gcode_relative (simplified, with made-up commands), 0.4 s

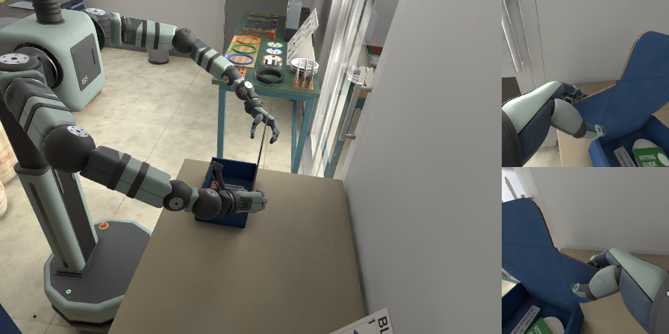R 652 -250 998, 4 84 -54, 100 -7 -4, 20, tips 13 22 104, 17 54 106, 3 55 105, -10 57 102. L 674 36 997, -8 -84 -54, -100 7 4, 56, tips 12 -4 105, 17 -72 105, 4 -73 105, -11 -71 102. Base. Camera 633 -925 1628, 1 78 -62, 99 6 9

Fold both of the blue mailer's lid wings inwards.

T1 G91 G1 X0.1 Y8.4 Z-0.5 A0.0 B0.0 C0.0 S5.3
T1 M100 (thumb) 0.0 3.9 0.2
T1 M100 (index) 0.0 -7.0 0.4
T1 M100 (middle) 0.0 -5.8 0.4
T1 M100 (ring) 0.0 -5.0 0.0
T2 G91 G1 X-1.3 Y-7.6 Z0.0 A0.0 B0.0 C0.0 S43.4
T2 M100 (thumb) 0.0 -4.9 -0.1
T2 M100 (index) -0.1 6.4 0.0
T2 M100 (middle) 0.1 6.9 0.0
T2 M100 (ring) 0.0 7.2 0.0
